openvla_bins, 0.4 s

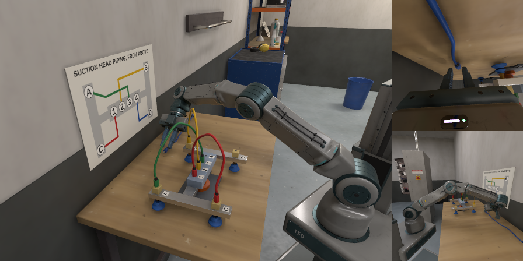R -118 57 962, -30 91 -29, 92 19 -35, 23. Base. Camera 525, 0 -89 -46

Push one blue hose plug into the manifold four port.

128 134 130 128 128 128 52 128 128 128
